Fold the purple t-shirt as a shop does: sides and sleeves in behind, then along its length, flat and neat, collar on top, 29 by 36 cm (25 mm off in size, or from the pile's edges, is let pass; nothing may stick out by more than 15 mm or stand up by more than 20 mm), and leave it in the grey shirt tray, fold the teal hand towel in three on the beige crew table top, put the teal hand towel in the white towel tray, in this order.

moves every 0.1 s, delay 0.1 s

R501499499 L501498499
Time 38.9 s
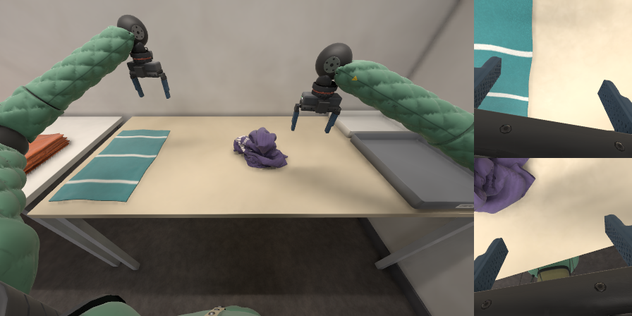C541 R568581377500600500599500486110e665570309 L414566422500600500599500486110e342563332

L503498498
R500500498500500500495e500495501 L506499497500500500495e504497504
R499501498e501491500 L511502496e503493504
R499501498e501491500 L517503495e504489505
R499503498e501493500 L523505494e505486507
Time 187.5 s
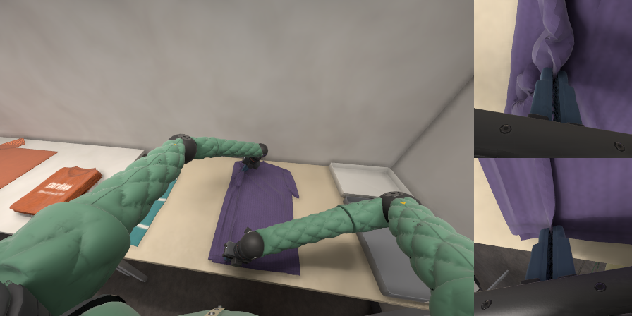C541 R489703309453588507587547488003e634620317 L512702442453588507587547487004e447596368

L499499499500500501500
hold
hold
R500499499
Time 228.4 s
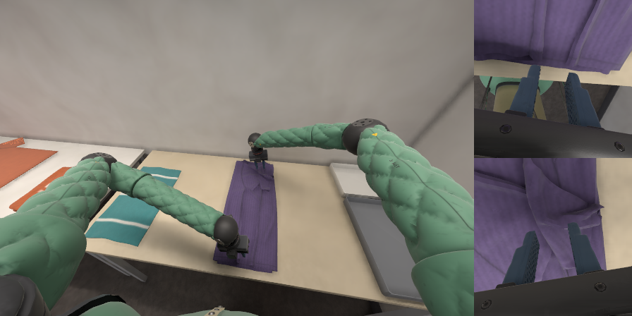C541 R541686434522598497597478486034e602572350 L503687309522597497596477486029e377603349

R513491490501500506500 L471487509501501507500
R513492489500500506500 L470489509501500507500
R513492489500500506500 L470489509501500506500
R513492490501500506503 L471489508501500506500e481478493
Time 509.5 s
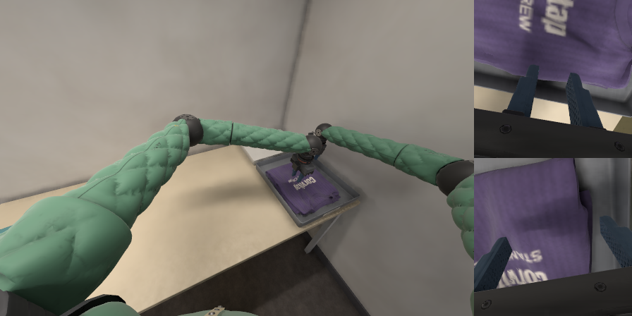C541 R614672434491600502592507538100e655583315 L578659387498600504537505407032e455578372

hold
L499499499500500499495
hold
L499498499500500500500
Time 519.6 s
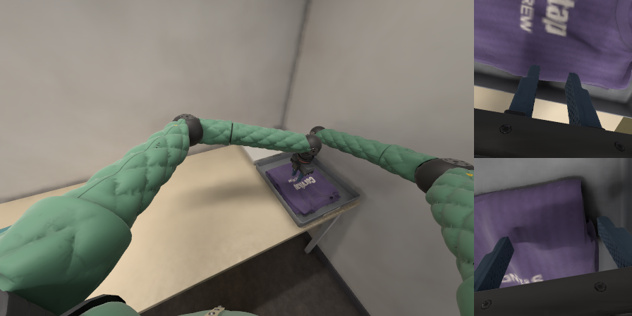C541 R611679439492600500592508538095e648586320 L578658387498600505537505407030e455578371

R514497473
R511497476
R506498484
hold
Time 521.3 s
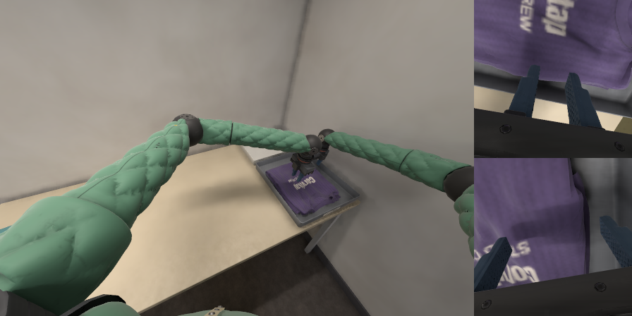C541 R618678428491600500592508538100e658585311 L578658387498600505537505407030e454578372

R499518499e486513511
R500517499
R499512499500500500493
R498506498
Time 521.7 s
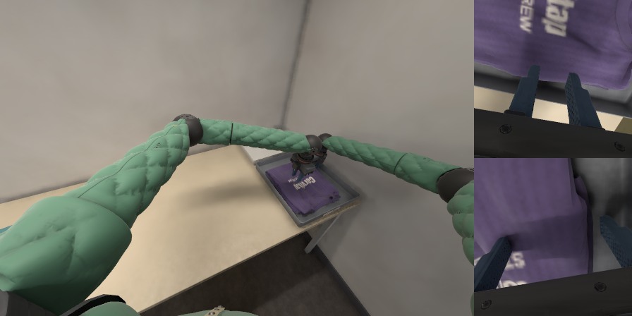C541 R618685428491600500592508538100e656588312 L578658387498600505537505407030e454578372

R497501498500500500488
R496498497
R495499497500500500490
R495499497500500500490 L499498498
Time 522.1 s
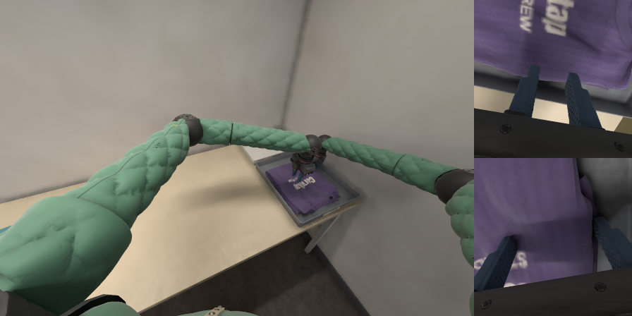C541 R616686428491600500592509538079e656589312 L578658387498600505537505407030e455578372

R495499497500500500495 L499498497
R495499497 L498497496501500500500
R496499498 L497497495
L497497494502500501500
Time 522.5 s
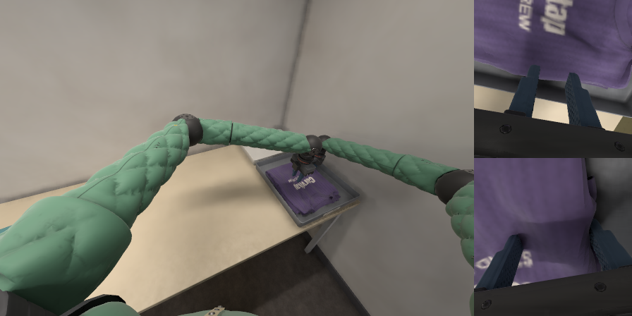C541 R615687427490600499592509538073e656589312 L577658386498600506537506407030e454578372

R497498499500500499507 L497497493502500501500
R499497499 L497496492503500501500
R500495499501500499512 L496496492503500501500
R503489499 L497496490503500501500
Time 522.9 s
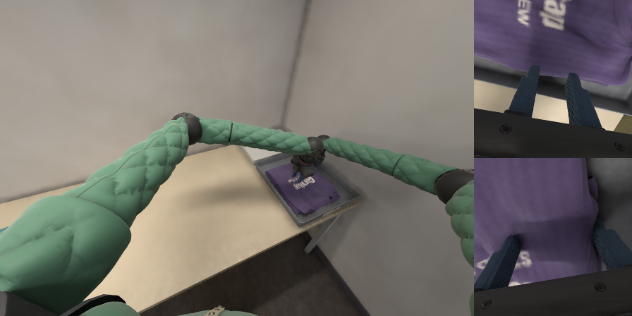C541 R615686427491600499592509538085e656589312 L576657384497600509537510408030e454576372

R504482497501500499505 L497495490503500501500
R505477494 L496495490503500501500
R505477491500500500489e503492499 L496496490503500501500
R505481487500500500500 L496496490502500501500
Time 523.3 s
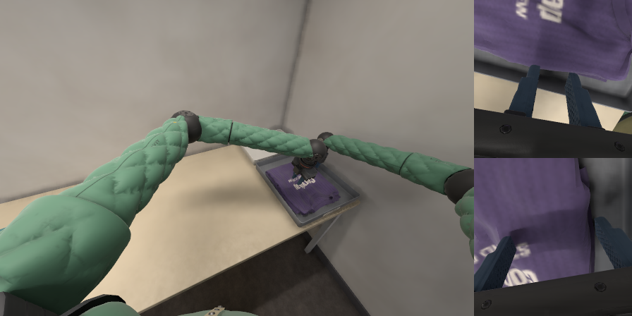C541 R617680426492600501592507538090e659586310 L575656380495599513537514408030e454575372

R506486484501500500477 L496496491502500501500e506496500
R507491478502500500500 L497496492502500501500e506496500
R509491473504500500487 L497496493503500501500e508500499
R510491468505500499500 L498497493502500501500e505502499
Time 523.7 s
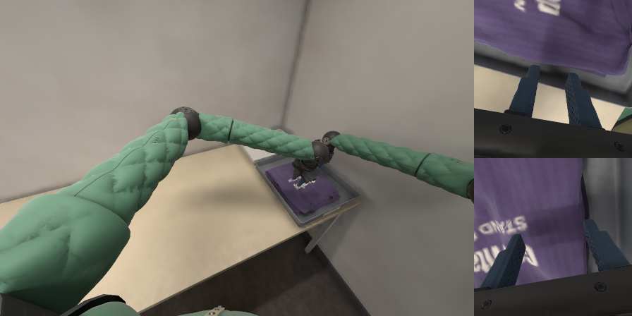C541 R620675419492600503592507538057e665582303 L574655377494598516537517409030e454571372

R510492466505500499489 L497497493502500501500e505503499
R510494465505500500500 Le506505499
R509493468505500500488 L498497497
R508495471505500500500
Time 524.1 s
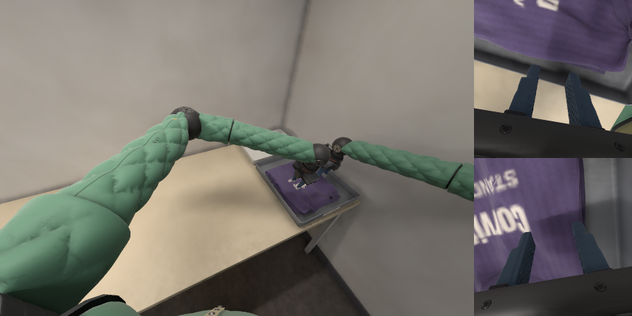C541 R624673405493599510592503538034e675580290 L574655376493598519537520409030e454571373

R507496475505500500489
R505496482
R503497487502500499500
R500498493
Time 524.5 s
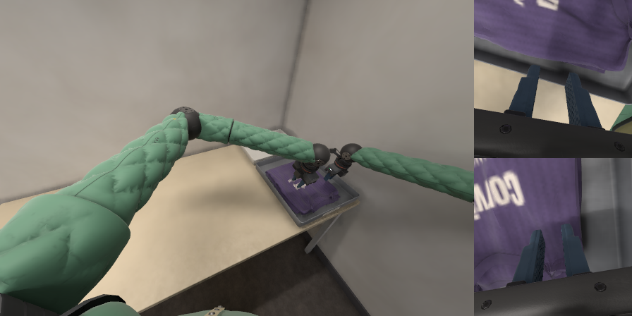C541 R627672397493598516592500539020e681578278 L573655376493598519537520409030e454571373

hold
hold
R499498499
R499498498500500500497
R499502496501500501507
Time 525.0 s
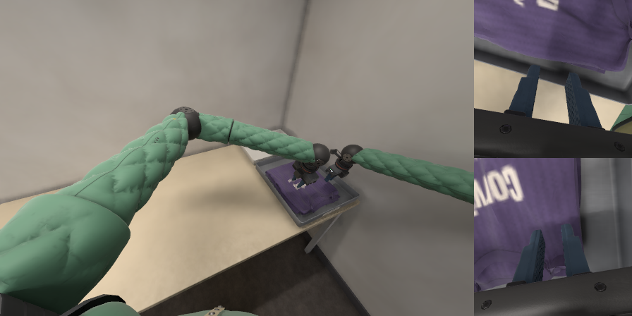C541 R627672395494598517592499538020e682578276 L573655376493598518537520409030e454572373

R498506492502500501497
R498512487503500501500
R498515484504500501495
R499515483504500502500
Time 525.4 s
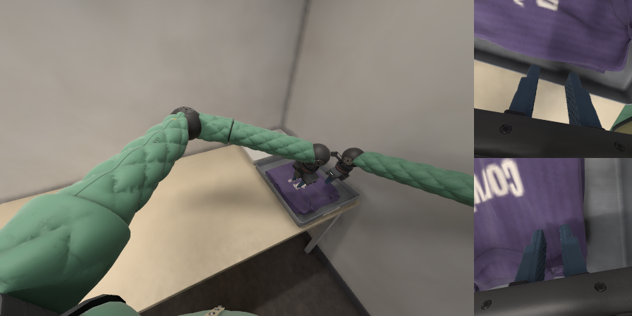C541 R627675393492598519592500538014e683579273 L574655375493598518537520409030e454571373

R500513484
R501510487
R501506489501500500500e500502499
R502504491
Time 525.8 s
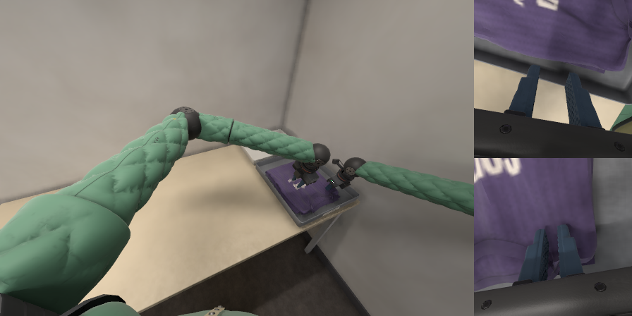C541 R627681387491597523592500538012e685581268 L573655376493598519537520409030e454572373

R503502491
R503501490
R503500488
R503499487
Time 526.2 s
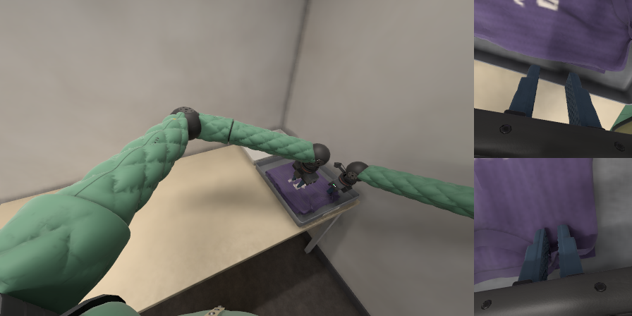C541 R629683383491597523592500538012e686580265 L573655376493598518537520409030e454572373

R503499487499500500500
R503499487
R503499487
R504499486
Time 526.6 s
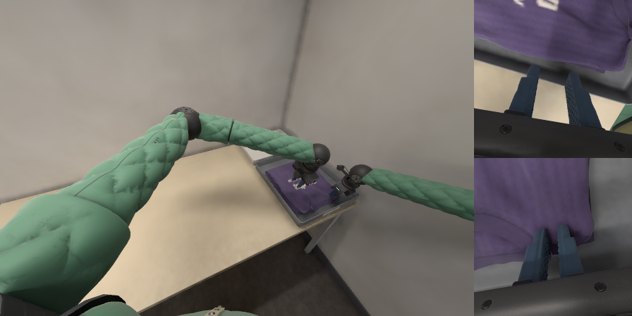C541 R630683379491597523592500538012e687580261 L573655376493598519537520409030e454572373

R503499487499500499500
R503499489
R502499491499500499500
R502500492
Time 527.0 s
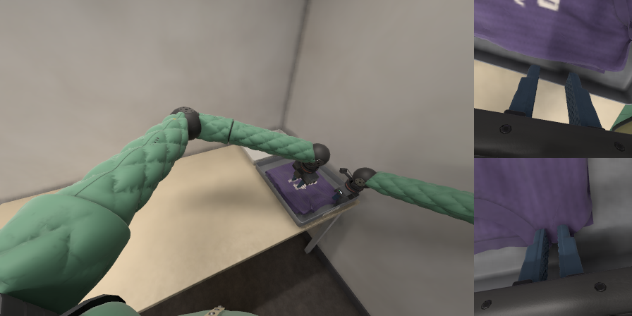C541 R632683374491597522592500538012e689579257 L573655376493598519537520409030e454572373

R500501494499500500500
R500504496498500499500
R499507498497500499500
R499505498
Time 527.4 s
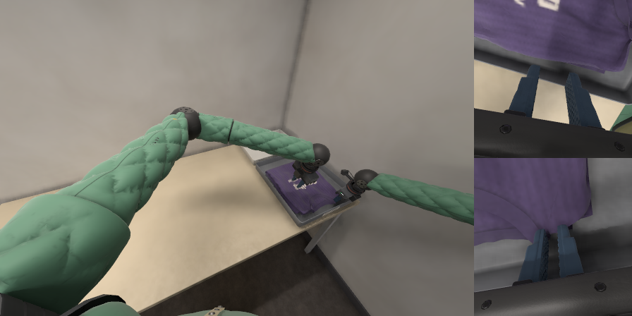C541 R633685372492598520592500538012e689579256 L573655376493598519537520409030e454572373

hold
R499494499
R499488499
R499481500e500494504
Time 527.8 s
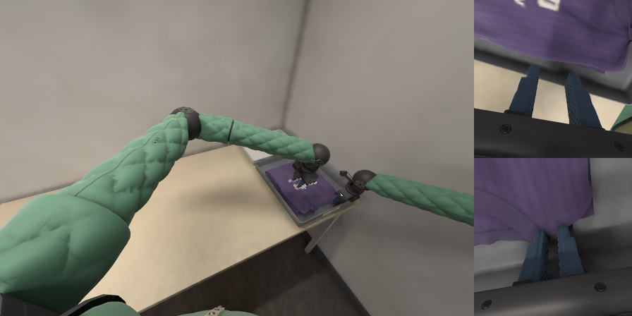C541 R633686371492598518592500538012e689579257 L573655376493598518537520409030e454572373

R498476501500500500505
R497472502
R498472501500500499513
R499473501499500499500
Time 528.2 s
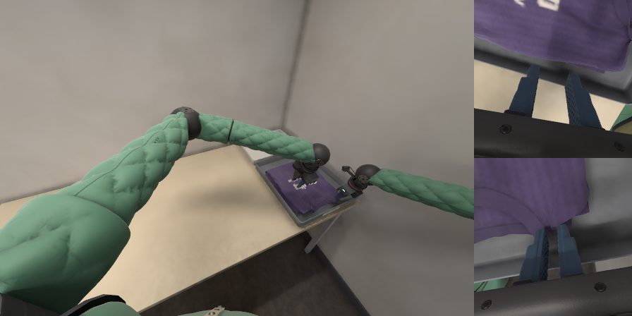C541 R633677372492598519592500538017e689576256 L573655376493598518537520409030e454572373

R499474501498500499512
R500472502497500499500
R501471503496500499511
R501472502496500498500
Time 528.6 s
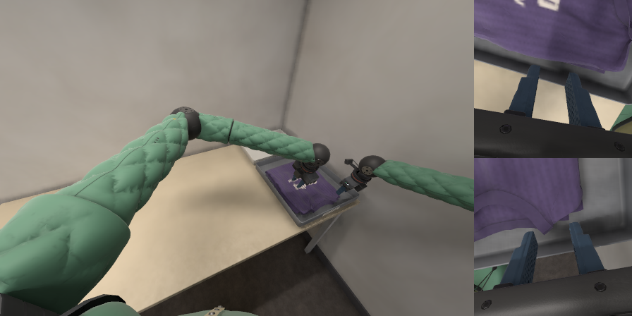C541 R633667373494598516592500538037e690573255 L573655376493598518537520409030e454572373

R500475501496500498511
R500480501497500498500e497496512
R500487501497500499500e497497512
R500493500
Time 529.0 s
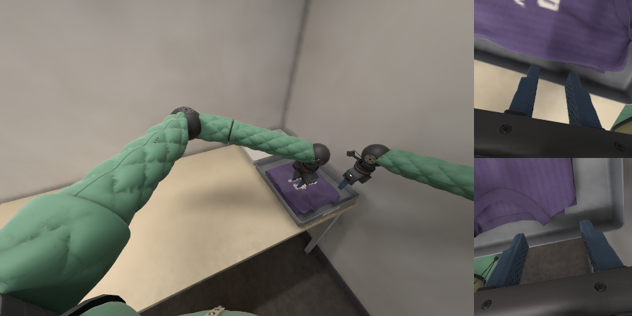C541 R633657374496599511592500538060e690571257 L573655376493598518537520409030e454572373

hold
hold
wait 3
R498499499
hold
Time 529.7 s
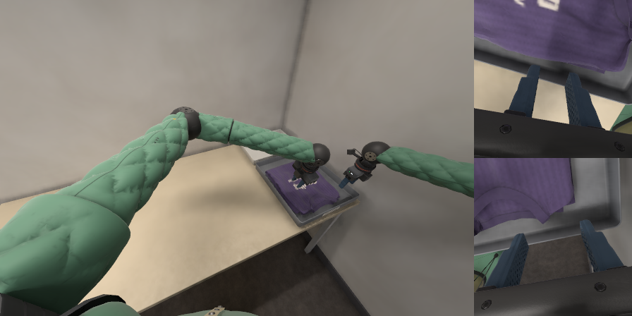C541 R634656374496599509592500538060e690570258 L573655376493598518537520409030e454571373

hold
R498498499
hold
R498498500500500500503 L499499499500500500495
R498499504 L501501497
R497500510500500500495 L504504495500500500492
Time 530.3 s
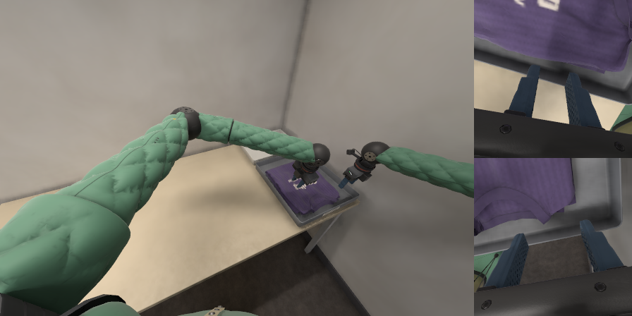C541 R633656374496599509592500538060e690570258 L573655376493598518537520409029e454572373

R494502518499500500500 L508508493
R493503526499500500492 L512512491499500499496
R491505535499500500500 L515516488
R490506541499500500497e480508548 L517519485498500499495
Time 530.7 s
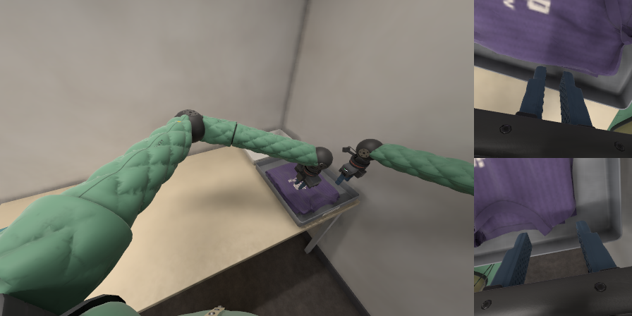C541 R632657381496600508592501538052e687572266 L577658374493598518537519409017e458575373

R487508546498500501500 L518521483
R487508551498500501497 L518521483499500499497e526518492
R486510552 L518521483499500499500e524517492
R486510554499500501497 L516521485499500499500
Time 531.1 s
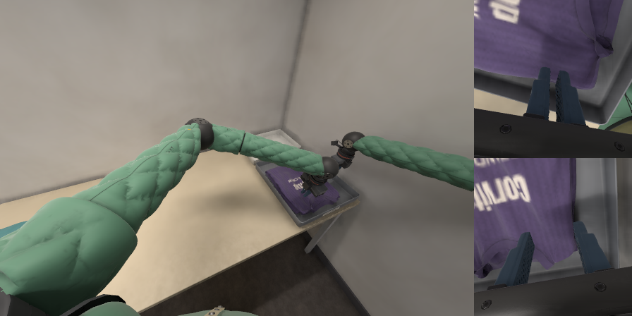C541 R628662400494600505592503538046e679575284 L585668367494599516537517409009e466581370

R486511554498500501500 L513520486499500499500
R487511551498500500497e458515552 L508517489
R487513548499500500500e456514551 L505516489
R489513544499500500497 L502514492500500500503
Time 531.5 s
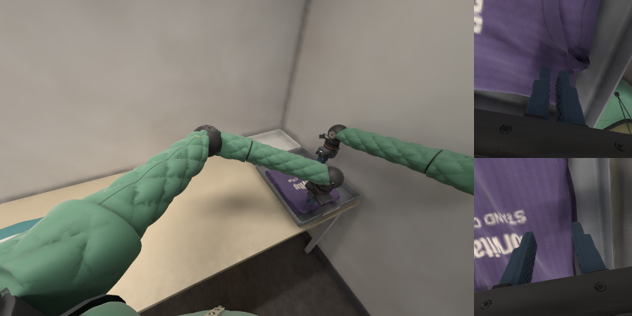C541 R622667422493600502592506538040e665580304 L590676361494599514537515408009e472587367

R491512537 L502513493500500500503
R491512532500500500497 L502512493500500500503
R494513522500500500500 L502510493500500500495
R496513514 L501509492
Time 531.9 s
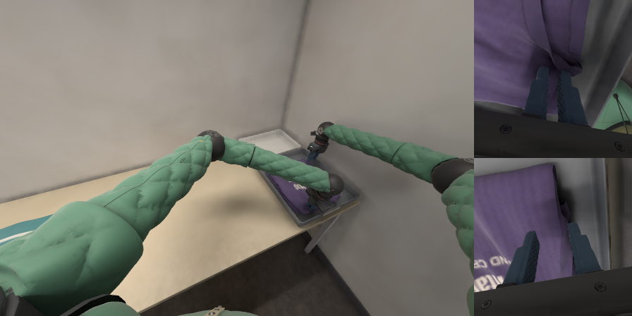C541 R619673439492600500592508538034e651584318 L592682358494599514537515408012e475591365

R498514506 L501508492
R500514501 L500506494
R499514499
R499513499500500500503e483511510
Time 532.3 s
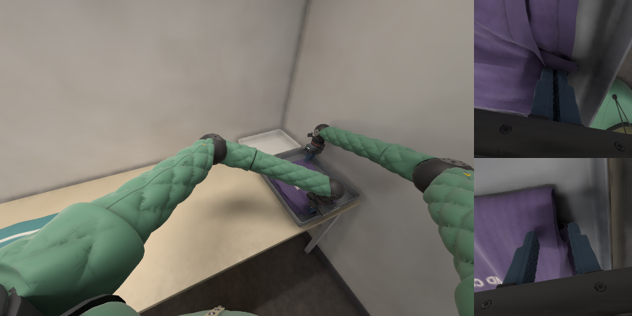C541 R618679443492600500592508538034e646588322 L593686356494599514537515408003e476593364

R497512498 L498494499
R496510498500500501494 L498488499e503496500
R494507497 L498480499e501491502
R495504496500500501491 L498475500e499488503
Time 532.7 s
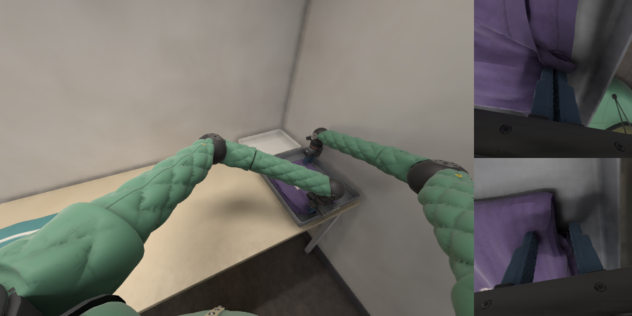C541 R617685443491600499592508538037e644590323 L593685356494599514537515408003e476592364

R497502497500500501490 L498473500
R498500498500500500505 L498473501500500500505
R500492498 L496477501
R501483497500500499513 L493478502501500500508
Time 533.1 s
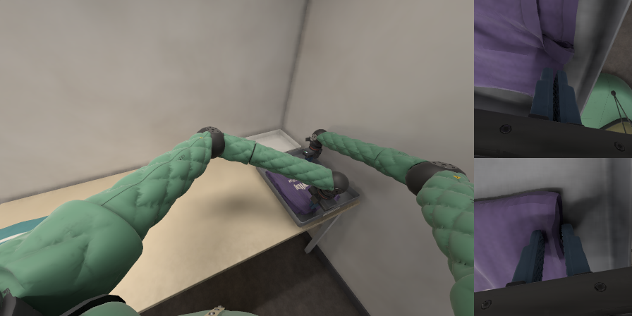C541 R616686442490599499592510538021e644591323 L592675356494599514537515408003e475587367

R503476496501500498500 L490479501
R503474495 L487478501502500500504
R505480489 L483477502502500501500
R508489484 L481477503502500501503e488486505
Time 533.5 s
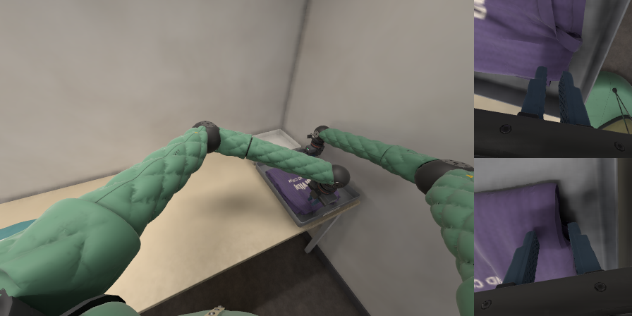C541 R617679441492600500592508538034e648588320 L588667357494599515537516409015e470582368

R510496483 L479479503502500501500e487486505
R509499485e503502496 L477479504502500501504
R504504490 L476479504502500501500
R501508495 L475480504503500501503
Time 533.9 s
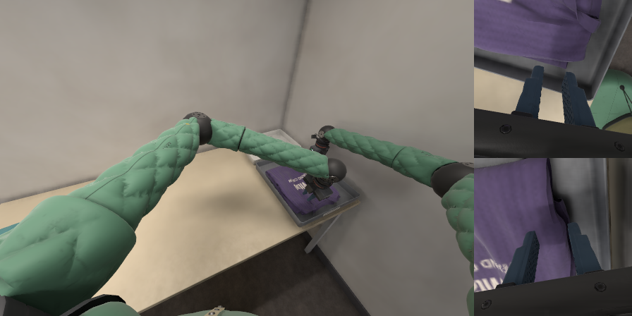C541 R621677435492600500592508538034e654586315 L581658359493598519537520409022e463574371

R499514498 L475481504503500502500
R499515499500500500503 L475482504503500502504
R497514498 L476483503503500501500
R496511497499500501496 L477484503503500501503
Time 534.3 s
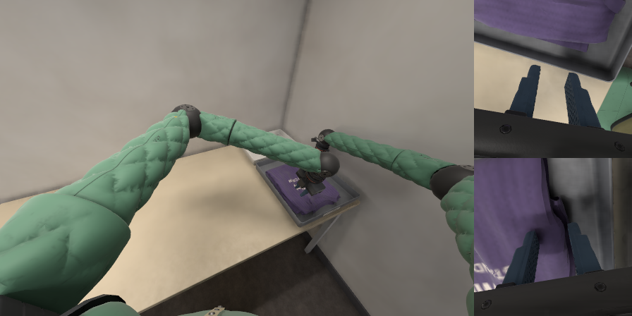C541 R622682434491600500592508539034e654588315 L571651361491597522536524410029e455569373

R495507497 L479485503e488490501
R495504497500500501495 L481487502502500501504
R496502498 L484489502502500501500
R498501498500500500503 L486492501502500501504
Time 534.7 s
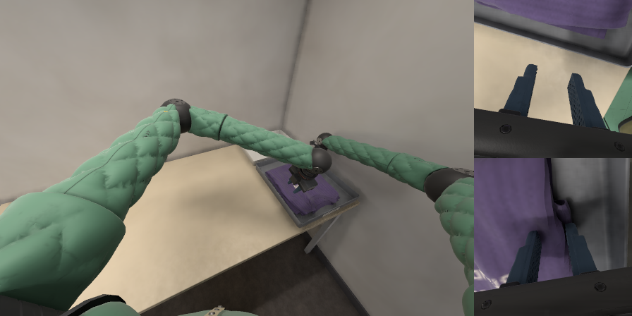C541 R621687433490600499592509538029e652591315 L563646363491596526536527411036e447564374

R499493498 L490493501
R500486497500500499505 L493495500
R501477496
R502471495501500498516
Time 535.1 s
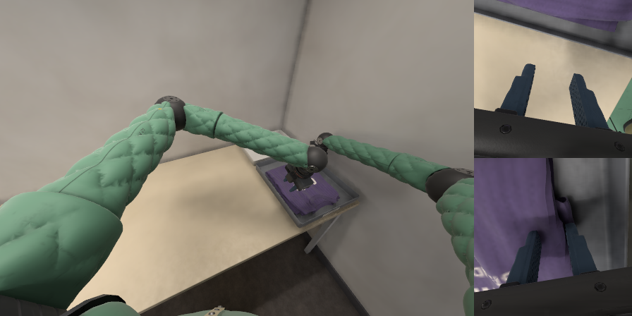C541 R621686433490600499592509538029e653590314 L559644363490596528535529411040e444562374

R502469493502500498500
R499471491502500499527e506491498
R498472487503500499500e509489496
R497472485503500498512
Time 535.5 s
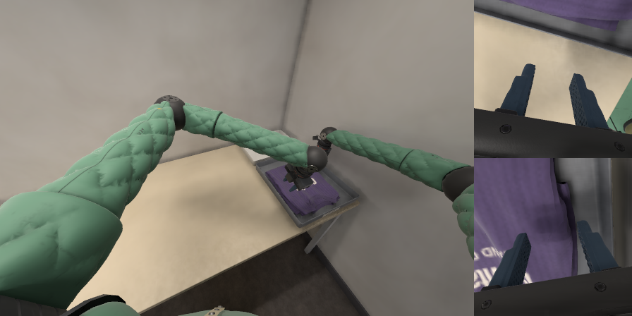C541 R621674430492600501592507538056e659584311 L558643363490596528535529411040e444562374

R496471482503500498500
R495473481503500499511
R496476482503500499500
R496479484503500499511
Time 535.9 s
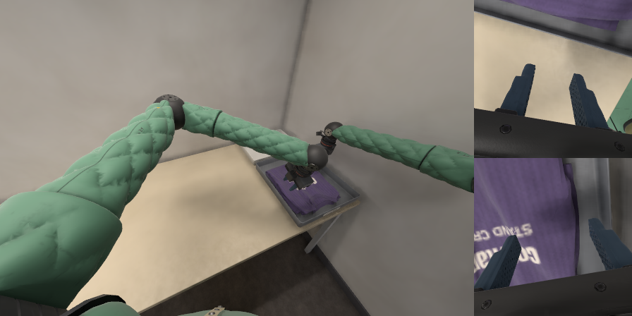C541 R620662424495600506592502539079e666578304 L558642363490596527536529411040e444562374

R496485488502500499500
R497489491
hold
hold
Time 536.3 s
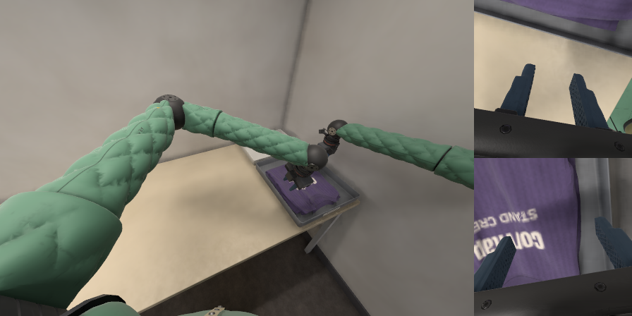C541 R619656419496599510592500538090e670575299 L558642364490596527535529411040e443562374

hold
hold
R499499500500500499491 L499500503500500500504
R498501502500500499482 L499502508499500500500
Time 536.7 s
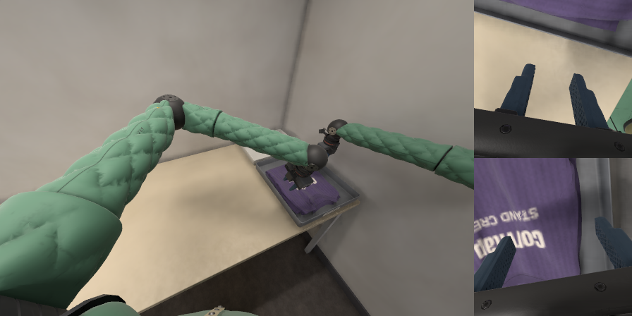C541 R619656419496599509592500539090e670575299 L558642364490596527536529411040e443562374

R496504506 L500506516498499499500e499505500
R495507509499500500484 L500509523497500499500e497508500
R495510512e483507520 L501513530496500498500e497515500
R494512513499500499491 L501516534495500498500e498519499
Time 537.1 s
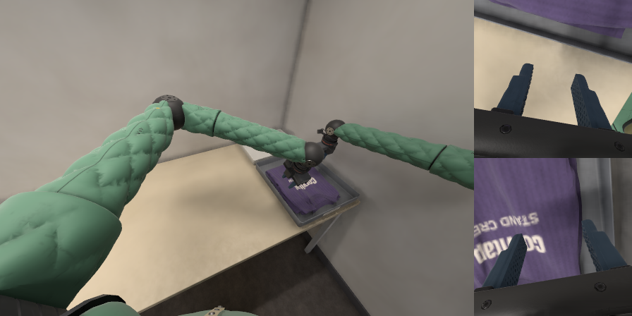C541 R618658422497600509592500539062e668576302 L559645371490596525536527411044e442562374

R493513514499500499500 L502518538495500497500e500518499
R494515513499500499491 L502520540495500497505
R494514514 L502521541494500497500
R494515514499500499491 L502522541494500497500
